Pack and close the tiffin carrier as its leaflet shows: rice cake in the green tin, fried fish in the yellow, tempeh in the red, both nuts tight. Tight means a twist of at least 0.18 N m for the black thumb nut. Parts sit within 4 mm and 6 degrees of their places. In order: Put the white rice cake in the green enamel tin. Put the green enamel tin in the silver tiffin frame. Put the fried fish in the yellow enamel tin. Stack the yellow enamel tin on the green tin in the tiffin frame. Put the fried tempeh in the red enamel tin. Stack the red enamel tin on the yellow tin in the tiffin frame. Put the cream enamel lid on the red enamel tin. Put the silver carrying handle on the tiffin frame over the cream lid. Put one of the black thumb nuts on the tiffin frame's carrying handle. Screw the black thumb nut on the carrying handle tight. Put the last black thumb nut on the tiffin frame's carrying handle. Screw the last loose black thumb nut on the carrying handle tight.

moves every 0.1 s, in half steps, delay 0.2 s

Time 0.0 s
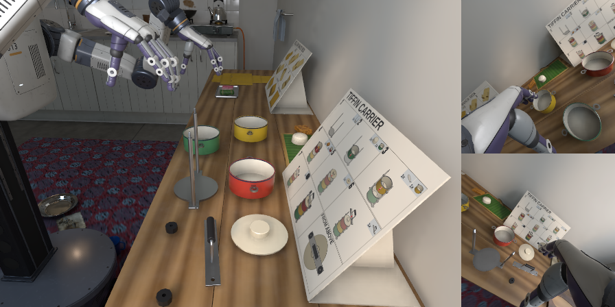C528 R456541388500600500600500494096t515488623i521606624m504606625r487607622l472604602e382545348 L474561497500600500400500506096t515512623i521394624m504394625r487393622l472396602e417573544

hold
L504508513500502500500e496502518
L511520531499506499500e488502545
L521536558500510497500e477512568
L528546577500512497500e467524575
L532554589499514496500
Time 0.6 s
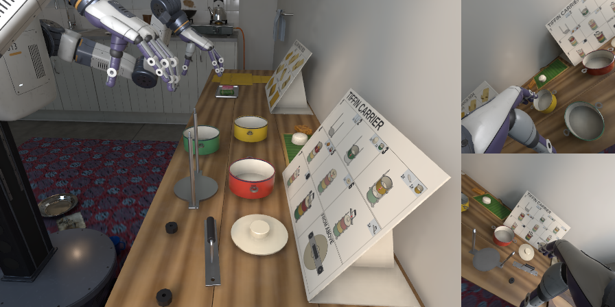C528 R456541388500600500600500494096t515488623i521606624m504606625r487607622l472604602e382545348 L475563500500600500400500508096t515512623i521394624m504394625r487393622l472396602e416573547

L535556592499516496500
L536556591499516496500
L536554585499516496500
L531546574499512496500
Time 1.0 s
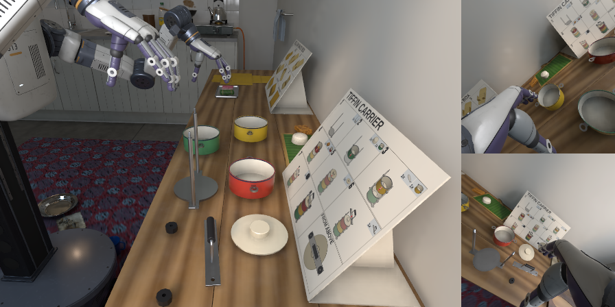C528 R456541388500600500600500495096t515488623i521606624m504606625r487607622l472604602e383545348 L481571515502600499401502516096t515512623i521394624m504394625r487393622l472396602e409578561

L522538557499510496500
L514524534499506499500
L507512516
hold
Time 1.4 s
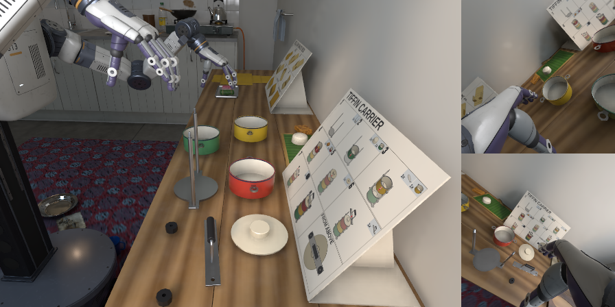C528 R456541388500600500600500495096t515488623i521606624m504606625r487607622l472604602e383545348 L487581530505600498403505526096t515512623i521394624m504394625r487393622l472396602e403582569

hold
B501500499
B508500490
B520500474
B533500456
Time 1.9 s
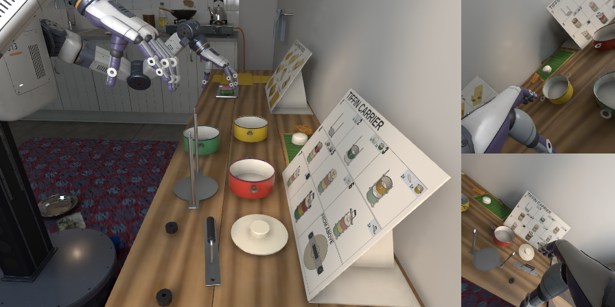C528 R456541388500600500600500494096t515488623i521606624m504606625r487607622l472604602e383545348 L488582531504600498404505526096t515512623i521394624m504394625r487393622l472396602e403582570

L507506496 B544502443
B550504434
B553506430
B550508433
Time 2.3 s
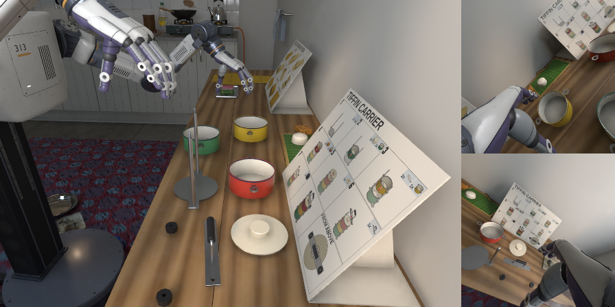C528 R457541373500600500599500483096t515488623i521606624m504606625r487607622l472604602e380545341 L504582511504600497407505537096t515512623i521394624m504394625r487393622l472396602e424582560

B544509439
B534509450
B522508466
B511504483
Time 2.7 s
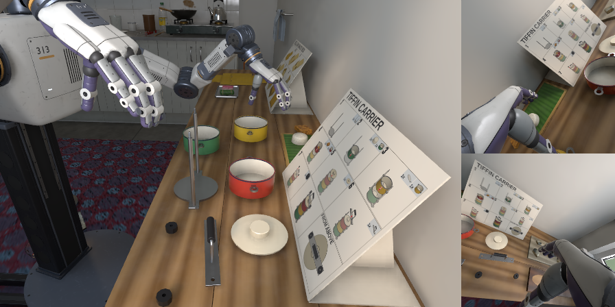C528 R457541349500600500594500465096t515488623i521606624m504606625r487607622l472604602e375545333 L530582476503600497416505554096t515512623i521394624m504394625r487393622l472396602e460582539

hold
hold
hold
hold
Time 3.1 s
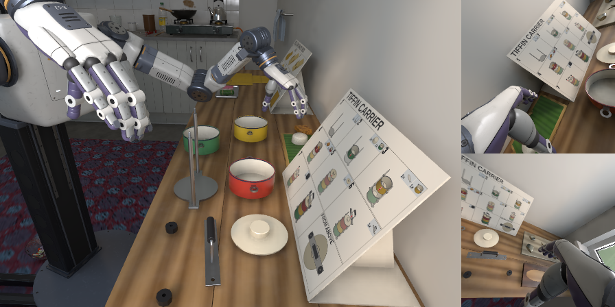C528 R456541342500600500591500459096t515488623i521606624m504606625r487607622l472604602e372545332 L536582464503600496420505559096t515512623i521394624m504394625r487393622l472396602e471582531

hold
hold
hold
L513510516500504500500
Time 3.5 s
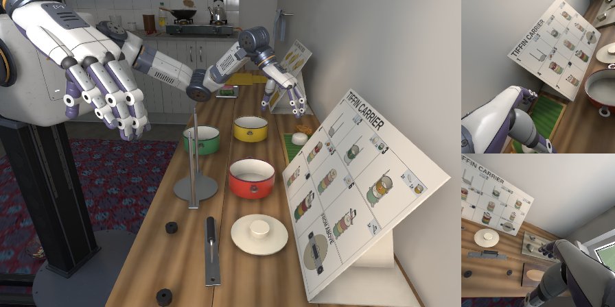C528 R455541343500600500591500459096t515488623i521606624m504606625r487607622l472604602e372545332 L536582464503600496419505559096t515512623i521394624m504394625r487393622l472396602e470582532

L528522534499506499500
L546538555499510499500
L555546567497512497500
L563552573499514496500
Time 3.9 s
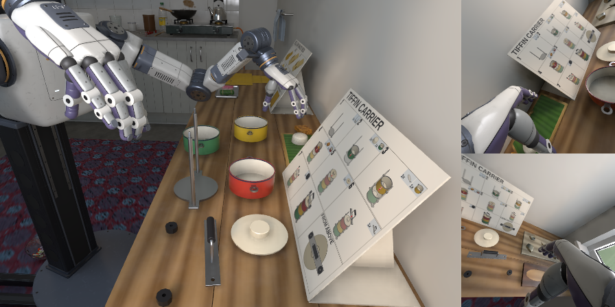C528 R455541342500600500591500459096t515488623i521606624m504606625r487607622l472604602e372545332 L538584467503600496421505561096t515512623i521394624m504394625r487393622l472396602e470582533

L566554570497516494500
L563556567499516496500
L559556565497514497500
L548550554497512497500
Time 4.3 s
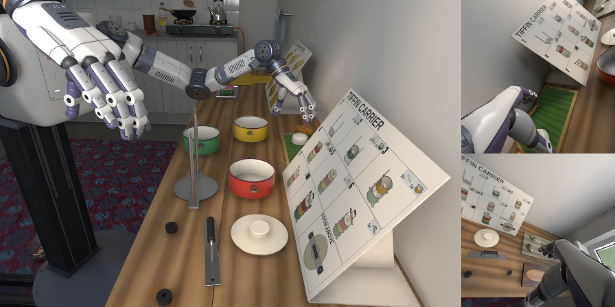C528 R455541343500600500591500459096t515488623i521606624m504606625r487607622l472604602e372545332 L548591478505600495426507566096t515512623i521394624m504394625r487393622l472396602e468582539

L536542543497510497500
L521530524
L510516510500502497500
hold
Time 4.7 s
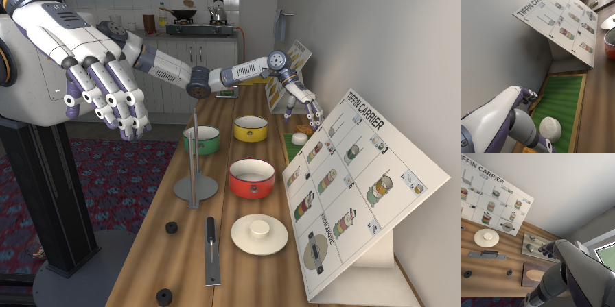C528 R455541343500600500591500459096t515488623i521606624m504606625r487607622l472604602e372545332 L559603490506600492433510574096t515512623i521394624m504394625r487393622l472396602e469581540

hold
hold
hold
Li501500500r500508501l500501501
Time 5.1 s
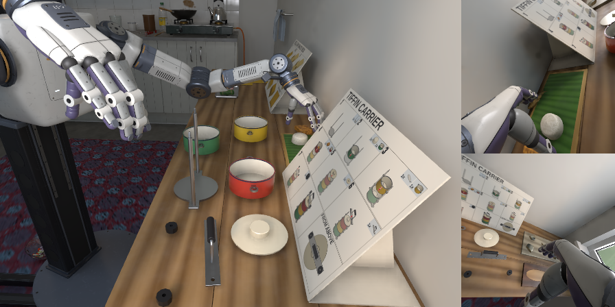C528 R455541342500600500591500459096t515488623i521606624m504606625r487607622l472604602e372545332 L560605491507599492434511574096t515512623i521394624m504394625r487393622l472396602e469581540

Li502500500m501500500r500538496l502520507
Lm502500500r502562471l505552498
Li502500500r502551451l507561471
Lr503523453l505538452
Ll502511465
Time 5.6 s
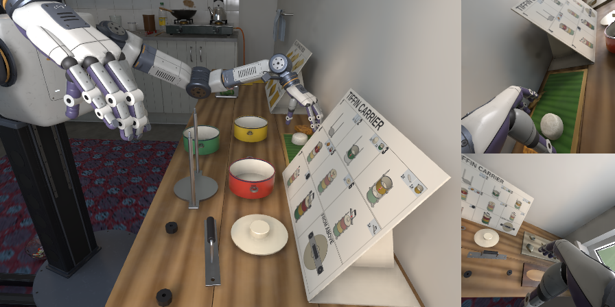C528 R455541342500600500591500459096t515488623i521606624m504606625r487607622l472604602e372545332 L560605491507599492434511574096t515512623i523395624m505394625r487437614l474423609e469581540

Ll500499484
Lr500500498
L501512499t500489501i500515501m500512500r500500499l500500497
L504536499t500488501
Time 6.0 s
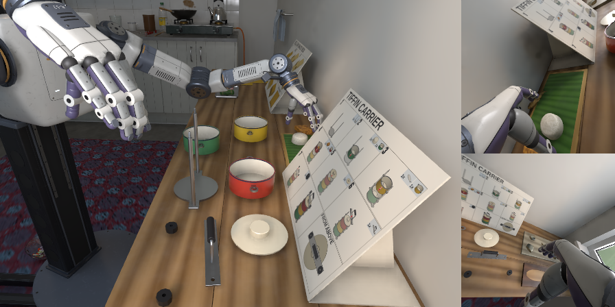C528 R455541342500600500591500459096t515488623i521606624m504606625r487607622l472604602e372545332 L560605491507599492434511574096t515512623i524395624m506394625r490459567l479461562e469581540

L503554500t500488501m500512500
L501560501t500495500m500505500
L501544501500500500500t500497500i500501500m500501500
L500526500t500492500i499504500m500503500r500500498l501500499
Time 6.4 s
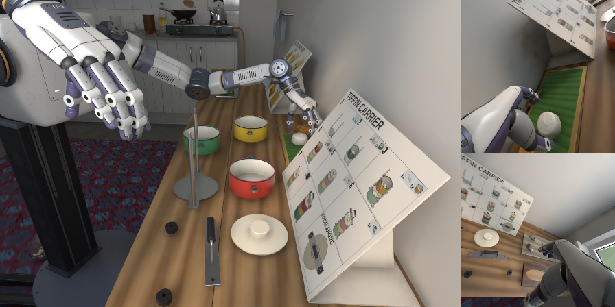C528 R455541342500600500591500459096t515488623i521606624m504606625r487607622l472604602e372545332 L560610491507599492434510574077t515500624i524409625m506406625r490460567l478461560e468583539

Lt500499500i499500500m500501500r500500499l501500500
Li500499500
Lr500500501
Lt500496500i500505500m500505500
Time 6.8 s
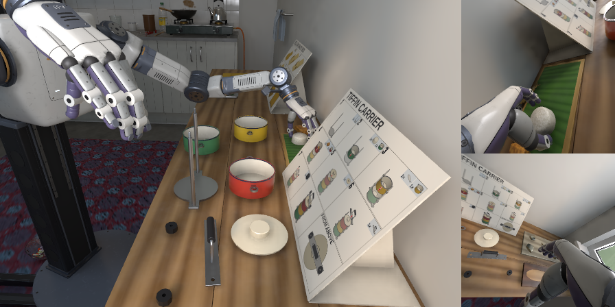C528 R455541342500600500591500459096t515488623i521606624m504606625r487607622l472604602e372545332 L561616491507599492434510574068t515494625i523412625m506410625r490460565l479461559e467585539

Li500505500
L500500500t500495500i500505500m501505500
Lt500496500i500505500m501505500
Lt500496500i500505500m500505500
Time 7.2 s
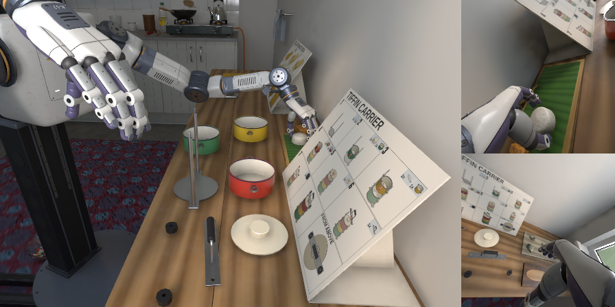C528 R455541342500600500591500459096t515488623i521606624m504606625r487607622l472604602e372545332 L561616491507599492434510574063t515492624i523415625m506414625r490460566l479461560e467585539

Lt500496500i500505500m500505500
Lt500496500i500505500m500505500
Lt500496500i500505500m500505500
Lt500501500i501500500m500505500
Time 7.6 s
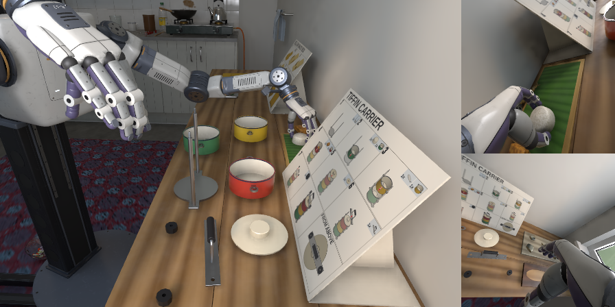C528 R455541342500600500591500459096t515488623i521606624m504606625r487607622l472604602e372545332 L561616491507599492434510574053t515488624i523421625m506420625r490460566l479461560e467585539

Lt500497500i500501500m500501500r500500499
Lt500495500r500500497l500500498
Lt500494500i500502500
Lm500502499r500500497l500500498
Li500503499m500503499l500499498
hold
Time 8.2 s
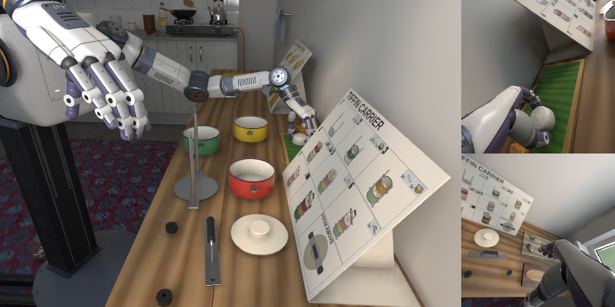C528 R455541342500600500591500459096t515488623i521606624m504606625r487607622l472604602e372545332 L561616491507599492434510574050t515487625i524422626m506422626r490460564l479461558e467585539

Lr500499499
hold
hold
L496472499500504500500
L487446498500508500500
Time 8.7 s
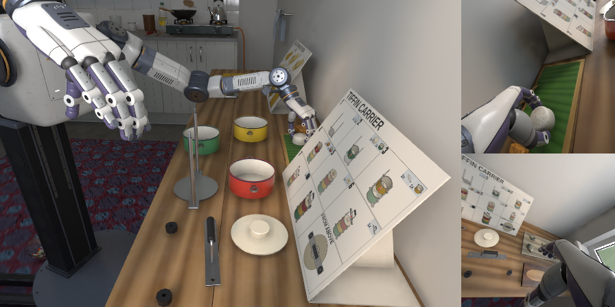C528 R455541342500600500591500459096t515488623i521606624m504606625r487607622l472604602e372545332 L561616491507599492434510574049t515487625i524423625m506423625r490459562l479460556e467585539

L458426497500516500500
L422430495500524500500
L394442492500530500500
L381454491499532501500
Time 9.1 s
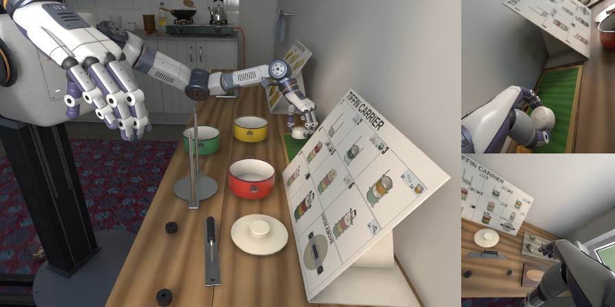C528 R455541342500600500591500459096t515488623i521606624m504606625r487607622l472604602e372545332 L558608491506599492437510577048t515486625i524424625m506423625r491459562l479460556e467583541

L377466489500532503500
L380474489500530503500
L378482488500530503500
L377488486500532503500
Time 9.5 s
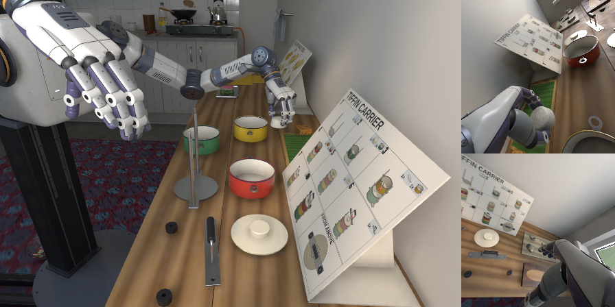C528 R455541342500600500591500459096t515488623i521606624m504606625r487607622l472604602e372545332 L537598489505599491454511588048t515486625i524424625m506423625r491459562l479460556e460586551

L373492485500532503500
L371492486499532501500
L370496485499530501500
L370498485499530501500
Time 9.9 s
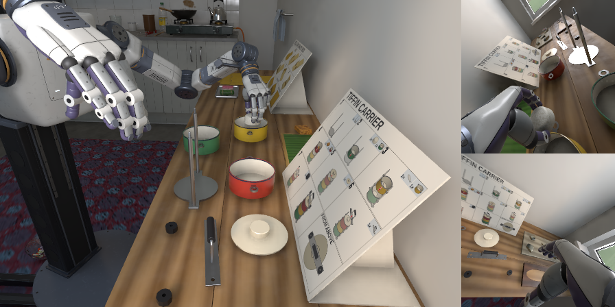C528 R455541342500600500591500459096t515488623i521606624m504606625r487607622l472604602e372545332 L514595487503599490472510595048t515486625i524424625m506423625r491459562l479460556e453589560

L374504484500532503500
L381510485500530503500
L404520488500526503500
L428526492500520503500
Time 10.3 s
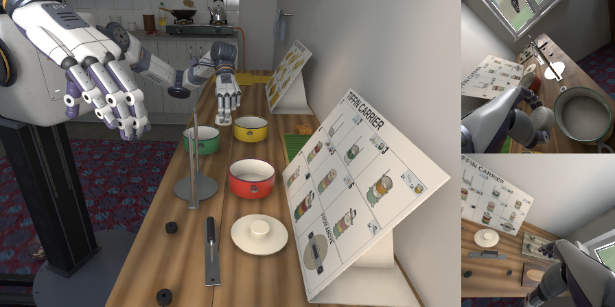C528 R455541342500600500591500459096t515488623i521606624m504606625r487607622l472604602e372545332 L489595484501599490491510599048t515486625i524424625m506423625r491459562l479460556e445591567

L462520495499512501500e480514503
L484510498e490510499
L497502500500502500500e497506497
L500502500
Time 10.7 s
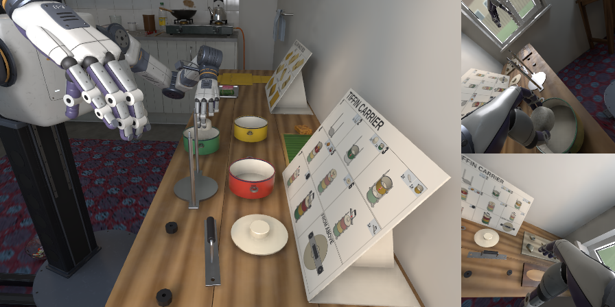C528 R455541342500600500591500459096t515488623i521606624m504606625r487607622l472604602e372545332 L474599482499599490505510599047t515486625i524424625m506423625r491459562l479460556e439593570

hold
hold
hold
L497522500
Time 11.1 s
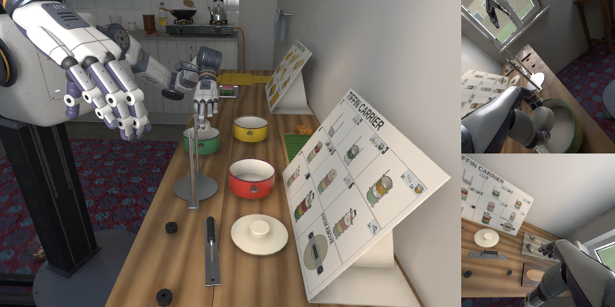C528 R455541342500600500591500459096t515488623i521606624m504606625r487607622l472604602e372545332 L474599482499599490506510599047t515486625i524424625m506423625r491459562l479460556e439594569

L496546501
L494564500
L497564500
L499554499
L499542499
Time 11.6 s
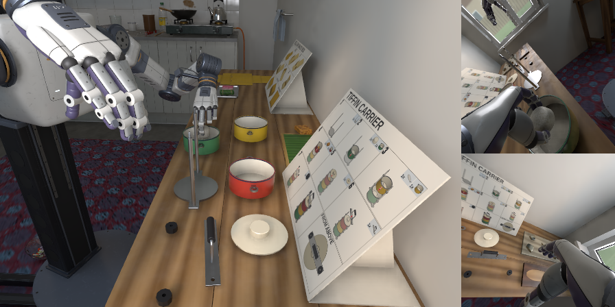C528 R455541342500600500591500459096t515488623i521606624m504606625r487607622l472604602e372545332 L474606482499599490506510599047t515486625i524424625m506423625r491459562l479460556e435596570

L499522499
L500510500
L500502500
L500502500
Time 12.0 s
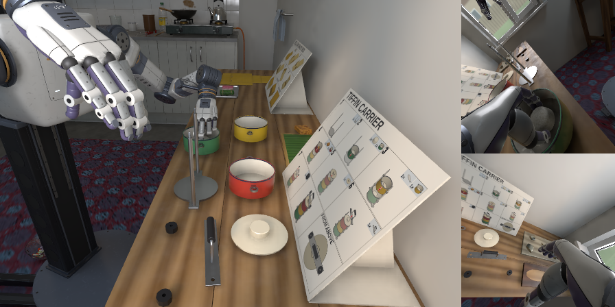C528 R455541342500600500591500459096t515488623i521606624m504606625r487607622l472604602e372545332 L473615482499599490506510599047t515486625i524424625m506423625r491459562l479460556e431598570

hold
hold
R504506527500498500500e496488499 Lt500498500i500501500m500501500
R505514557500494500500e501488499 Lt500501500i500501500m500501500e499502499
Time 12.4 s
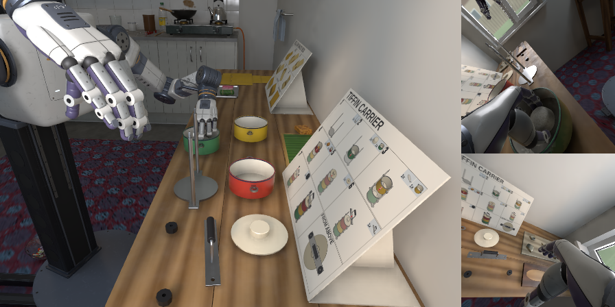C528 R455541342500600500591500459096t515488623i521606624m504606625r487607622l472604602e372545332 L473615482499599490506510599047t515486625i524424625m506423625r491459562l479460556e430598570

R509524589500492500500 Lt500502500i500498500m500498500
R513528608500490500500 L500496503t500504500i500495500m500495500
R518530618500490500500 L501472501t500504500
R516530619500488500500 L503448500t500502500i500496500m500496500r500500501l500500501
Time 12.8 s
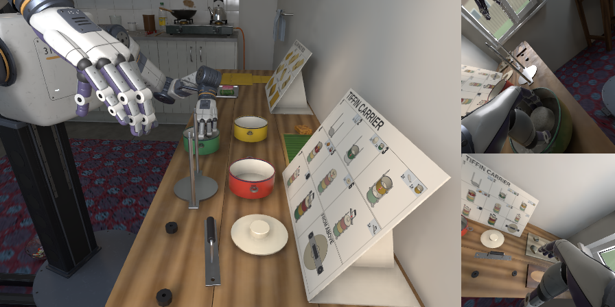C528 R456543351500600500592500462096t515488623i521606624m504606625r487607622l472604602e373543332 L473615482499599490506510599049t515487625i524424625m506423625r491459562l479460556e430598570

R515532617500488500500e548492517 L506418500500496500500r500500502l500500502
R512534615501488501500e551490520 L511402503501490501500i500498500r500501503l500501502
R512536617501490501500 L535406510503478500500r499500502l500500502
R513538619501490499500e562494532 L556424517504466501500r499500502l500500501
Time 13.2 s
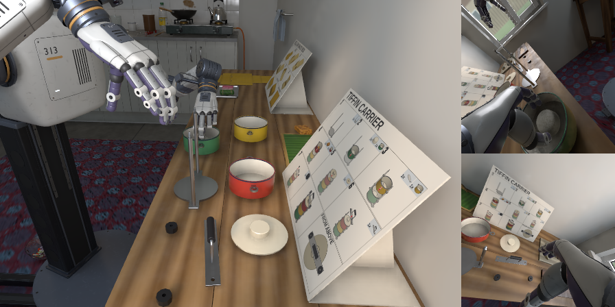C528 R459549373500600499595499468096t515488623i521606624m504606625r487607622l472604602e382544335 L474607482499599490505510599057t515490625i524418625m507417625r491459563l479460557e434596570

R516536619501490499500e562484534 L579442523504460501500l500500501e537466495
R515538617500488500500 L587450526504458501500r500501501
R513542616500488500500 L587456526504460501500
R516538616500488500500 L593452526506460500500
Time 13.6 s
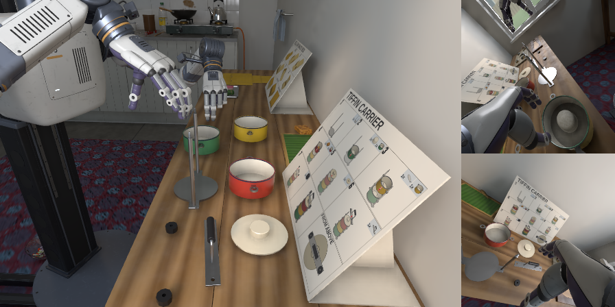C528 R462556396500600500597499475096t515488623i521606624m504606625r487607622l472604602e394542340 L483591485500600492486508599058t515490625i524417625m507417625r490459565l478460559e443588569

R516540616501488501500 L592458528506460500500
R516540616501490501500 L592462530504458501500
R515540615501490499500 L592464530504458501500
R515542615501490499500 L595466530504458501500
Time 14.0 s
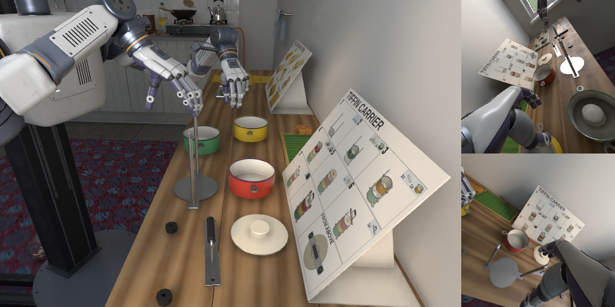C528 R465563418500600499598500482096t515488623i521606624m504606625r487607622l472604602e408543351 L501583490501600496461504592058t515490625i524417625m507417625r490460566l478461559e452583567

R515546615501488499500e557504575 L595466528504460501500
R515548615500488500500e553492577 L590468526504462501500
R513548613500488500500 L575474522503470500500e533478471
R512550615500488500500 L555480516501476499500
